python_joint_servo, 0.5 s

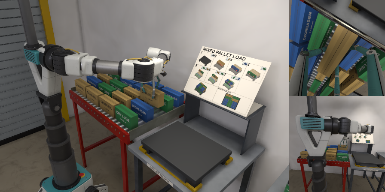R joints 87 64 -92 90 -87 75 34, 559 -310 979, 11 15 -98, -98 16 -9, 76, tips 0 -42 203, 42 21 200, -39 23 198. Torso joints 424. Base. Camera -515 -1198 1674, 67 59 -46, 66 -75 0
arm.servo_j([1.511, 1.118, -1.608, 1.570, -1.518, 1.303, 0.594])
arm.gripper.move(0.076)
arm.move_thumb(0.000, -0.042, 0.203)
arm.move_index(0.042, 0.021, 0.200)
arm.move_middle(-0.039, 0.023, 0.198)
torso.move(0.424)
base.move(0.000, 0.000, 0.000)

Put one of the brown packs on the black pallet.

arm.servo_j([1.536, 1.156, -1.593, 1.586, -1.505, 1.340, 0.600])
arm.gripper.move(0.061)
arm.move_thumb(0.000, -0.030, 0.202)
arm.move_index(0.038, 0.012, 0.199)
arm.move_middle(-0.037, 0.016, 0.198)
